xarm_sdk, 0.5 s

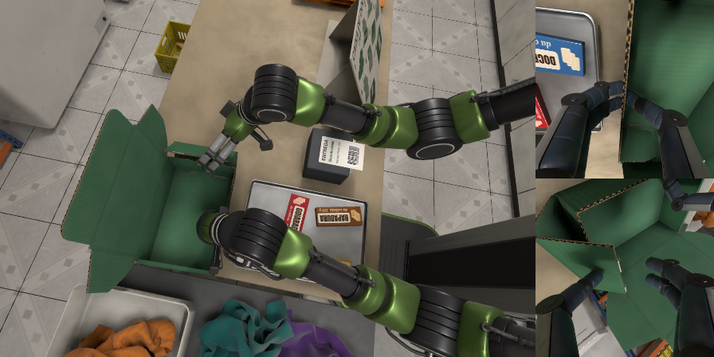R 749 -30 142, 51 52 -68, -7 82 57, 54, tips 0 -37 145, 12 34 146, -12 34 146. L 685 107 61, 8 -15 -98, 100 6 7, 0, tips 0 6 143, 12 -8 145, -12 -7 146. Base. Camera 590 201 727, 3 -34 -94, -97 -24 5
right.set_servo_cartesian([748.6, -30.0, 141.9, 139.9, 27.2, 164.0])
right.set_gripper_position(363)
right.move_thumb(0.0, -36.7, 145.2)
right.move_index(11.5, 34.2, 146.2)
right.move_middle(-11.5, 34.1, 146.1)
left.set_servo_cartesian([684.6, 107.1, 60.6, 175.7, 9.1, 92.9])
left.set_gripper_position(0)
left.move_thumb(0.0, 6.0, 143.3)
left.move_index(11.5, -7.8, 145.3)
left.move_middle(-11.5, -7.3, 145.8)
base.move(0.0, 0.0, 0.0)

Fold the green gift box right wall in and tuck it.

right.set_servo_cartesian([747.8, -7.0, 148.6, 130.1, 21.6, 161.4])
right.set_gripper_position(344)
right.move_thumb(0.0, -33.4, 145.1)
right.move_index(11.5, 34.5, 146.3)
right.move_middle(-11.5, 34.5, 146.2)
left.set_servo_cartesian([682.6, 107.2, 49.1, 176.3, 9.0, 93.0])
left.move_thumb(0.0, -15.4, 131.1)
left.move_index(11.5, 10.3, 136.5)
left.move_middle(-11.5, 11.3, 136.4)
base.move(-0.1, 0.0, 0.0)
